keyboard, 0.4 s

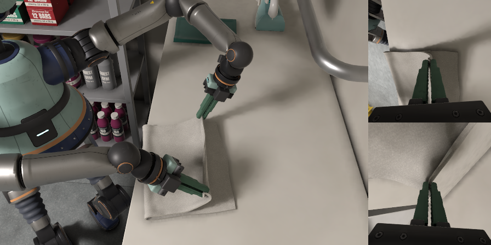R 44 725 432, 74 67 6, 56 -66 50, 4. L 54 735 696, -38 92 -3, 92 38 9, 4. Camera 1692, 0 74 67, 100 0 0

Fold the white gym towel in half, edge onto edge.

R> d5 f4 q1 x4 L> d6 f4 w1 j1 x4
